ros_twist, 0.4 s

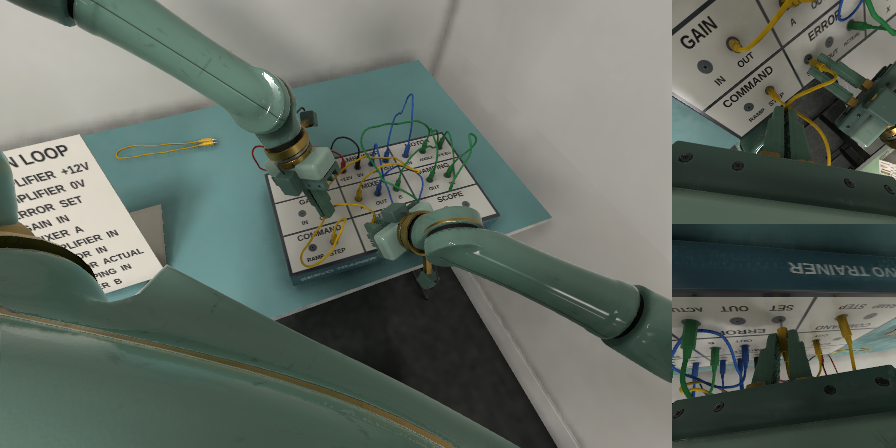R 427 85 93, 30 58 -75, -89 45 -1, 11. L 382 170 157, -5 -44 -90, -3 -90 44, 3. Base. Head 26 60. Camera 131 28 607, 45 22 -87, 43 -90 0

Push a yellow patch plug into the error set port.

right_twist: {linear: {x: 0.004, y: 0.001, z: 0.065}, angular: {x: 0.00, y: 0.00, z: 0.00}}
right_gripper: {position: 0.000}
left_twist: {linear: {x: 0.000, y: 0.000, z: 0.000}, angular: {x: 0.00, y: 0.00, z: 0.00}}
left_gripper: {position: 0.000}
cmd_vel: {linear: {x: 0.001, y: 0.000}, angular: {z: 0.000}}
head: {pan: 0.00, tilt: 0.00}
